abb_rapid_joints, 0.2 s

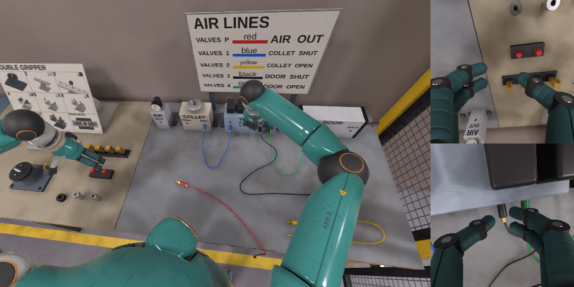R joints 84 49 -69 78 -107 89 -40, 586 -227 80, 19 -17 -97, -8 -98 16, 18, tips 0 -18 145, 12 17 146, -12 17 147. L joints 76 96 -57 128 -78 85 132, 349 321 163, 10 -1 -100, 16 99 0, 40, tips 0 29 145, 12 -28 147, -12 -28 146. Torso joints 487. Base. Camera 106 -171 732, 51 14 -85, 13 -99 -8
T_ROB_R: MoveAbsJ [84.2,48.7,-68.7,77.9,-106.5,89.3,-39.7], vmax, fine, tool0;
T_ROB_R: g_MoveTo 17.9;
T_ROB_R: Set_thumb [0.0,-18.1,145.4];
T_ROB_R: Set_index [11.5,16.8,146.4];
T_ROB_R: Set_middle [-11.5,17.0,146.5];
T_ROB_L: MoveAbsJ [76.4,96.4,-57.2,127.9,-77.8,85.4,132.0], vmax, fine, tool0;
T_ROB_L: g_MoveTo 39.8;
T_ROB_L: Set_thumb [0.0,29.0,145.2];
T_ROB_L: Set_index [11.5,-27.9,146.6];
T_ROB_L: Set_middle [-11.5,-27.9,146.5];
Set_torso [487.4];
Set_base [0.0,0.0,0.0];

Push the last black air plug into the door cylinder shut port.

T_ROB_R: MoveAbsJ [84.3,51.2,-68.0,83.9,-105.6,91.1,-36.4], vmax, fine, tool0;
T_ROB_R: g_MoveTo 17.5;
T_ROB_R: Set_thumb [0.0,-19.0,145.4];
T_ROB_R: Set_index [11.5,17.8,146.4];
T_ROB_R: Set_middle [-11.5,17.9,146.5];
T_ROB_L: g_MoveTo 39.7;
T_ROB_L: Set_thumb [0.0,29.1,145.2];
T_ROB_L: Set_index [11.5,-28.4,146.5];
T_ROB_L: Set_middle [-11.5,-27.6,146.4];
Set_base [-0.1,0.0,0.0];
